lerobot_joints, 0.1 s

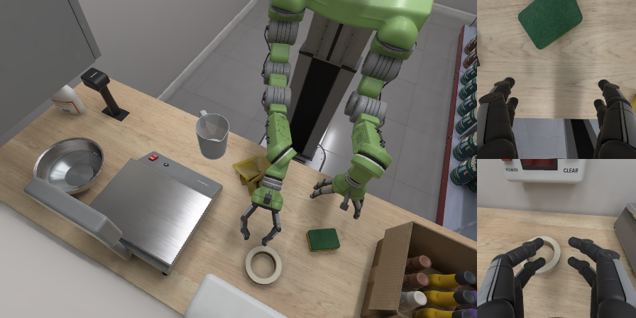R joints -23 38 46 26 149 61 -91, 826 60 102, 85 14 -50, 17 -99 0, 38, tips 18 -27 146, 18 27 147, -18 27 147, -18 -27 147. L joints 5 29 85 3 107 163 -168, 588 242 83, 0 0 -100, 0 -100 0, 126, tips 18 74 147, 18 -74 147, -18 -74 147, -18 74 147. Torso joints 584. Camera 1083 86 909, -49 -21 -84, -46 89 5
{"right_j1.pos": -22.7, "right_j2.pos": 38.0, "right_j3.pos": 46.3, "right_j4.pos": 26.1, "right_j5.pos": 149.2, "right_j6.pos": 60.7, "right_j7.pos": -90.7, "right_grip.pos": 30, "right_thumb_x.pos": 18.4, "right_thumb_y.pos": -27.0, "right_thumb_z.pos": 146.4, "right_index_x.pos": 18.4, "right_index_y.pos": 26.7, "right_index_z.pos": 146.6, "right_middle_x.pos": -18.4, "right_middle_y.pos": 26.7, "right_middle_z.pos": 146.6, "right_ring_x.pos": -18.4, "right_ring_y.pos": -27.0, "right_ring_z.pos": 146.6, "left_j1.pos": 5.0, "left_j2.pos": 29.2, "left_j3.pos": 85.4, "left_j4.pos": 3.2, "left_j5.pos": 107.2, "left_j6.pos": 162.5, "left_j7.pos": -167.8, "left_grip.pos": 100, "left_thumb_x.pos": 18.4, "left_thumb_y.pos": 74.0, "left_thumb_z.pos": 146.6, "left_index_x.pos": 18.4, "left_index_y.pos": -74.1, "left_index_z.pos": 146.5, "left_middle_x.pos": -18.4, "left_middle_y.pos": -74.1, "left_middle_z.pos": 146.5, "left_ring_x.pos": -18.4, "left_ring_y.pos": 74.1, "left_ring_z.pos": 146.5, "t1.pos": 584.0}

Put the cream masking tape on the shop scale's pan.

{"right_j1.pos": -22.5, "right_j2.pos": 40.0, "right_j3.pos": 43.6, "right_j4.pos": 25.1, "right_j5.pos": 149.7, "right_j6.pos": 58.7, "right_j7.pos": -89.8, "right_grip.pos": 30, "right_thumb_x.pos": 18.4, "right_thumb_y.pos": -27.2, "right_thumb_z.pos": 146.4, "right_index_x.pos": 18.4, "right_index_y.pos": 26.8, "right_index_z.pos": 146.1, "right_middle_x.pos": -18.4, "right_middle_y.pos": 26.8, "right_middle_z.pos": 146.1, "right_ring_x.pos": -18.4, "right_ring_y.pos": -26.9, "right_ring_z.pos": 146.1, "left_j1.pos": 4.9, "left_j2.pos": 29.2, "left_j3.pos": 85.3, "left_j4.pos": 3.3, "left_j5.pos": 107.2, "left_j6.pos": 162.4, "left_j7.pos": -167.8, "left_grip.pos": 100, "left_thumb_x.pos": 18.4, "left_thumb_y.pos": 74.0, "left_thumb_z.pos": 146.6, "left_index_x.pos": 18.4, "left_index_y.pos": -74.1, "left_index_z.pos": 146.5, "left_middle_x.pos": -18.4, "left_middle_y.pos": -74.1, "left_middle_z.pos": 146.5, "left_ring_x.pos": -18.4, "left_ring_y.pos": 74.1, "left_ring_z.pos": 146.5, "t1.pos": 584.0}
